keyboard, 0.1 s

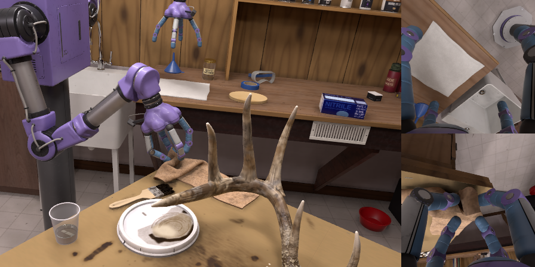R -31 535 1024, 44 90 -3, 80 -37 47, 48, tips 0 -34 178, 33 0 177, 0 33 178, -33 0 177. L -87 286 1712, 0 100 0, -10 0 -100, 195, tips 0 110 179, 110 0 179, 0 -110 179, -110 0 179. Camera 583, 4 41 91, 100 -9 0

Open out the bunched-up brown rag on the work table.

R> d5 r12 s3 k1 e1
